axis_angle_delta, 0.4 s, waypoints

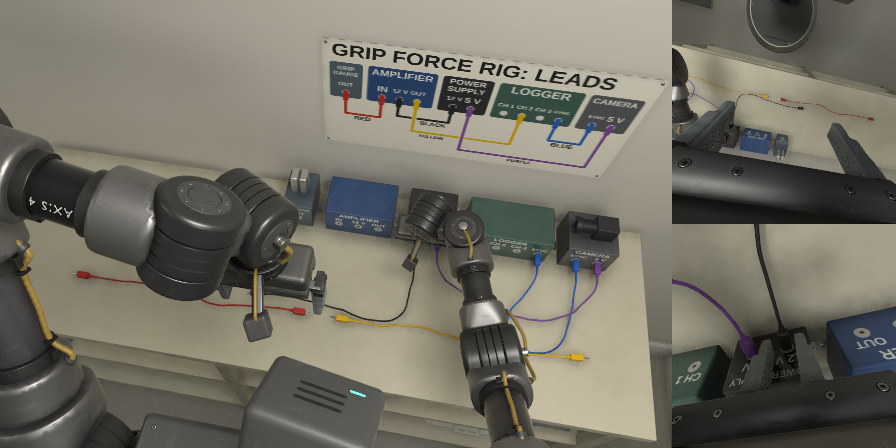R 672 -117 63, 26 0 -97, 0 100 0, 26. L 305 89 546, 0 0 -100, 0 100 0, 110. Base. Camera 57 -42 1235, 47 9 -88, 18 -98 -1

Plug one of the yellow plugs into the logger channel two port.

right position: 0.0 0.0 0.6; rotation: 0.02 0.23 -0.97 0.6
left position: -0.1 -0.1 0.1; rotation: -0.11 -0.95 -0.29 0.1
